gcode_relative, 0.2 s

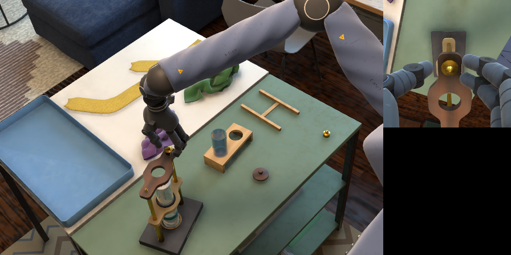R 767 193 340, 1 0 -100, -89 -46 -1, 41, tips 0 -32 177, 15 31 178, -15 31 178. Camera -234 614 1576, 60 -31 -73, -56 -82 -11

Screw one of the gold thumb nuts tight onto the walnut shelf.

G91 G1 X-0.8 Y0.4 Z-0.5 A0.0 B0.0 C0.0 S39.1
M100 (thumb) 0.0 1.6 0.1
M100 (index) 0.0 -1.9 0.0
M100 (middle) 0.0 -2.5 -0.1
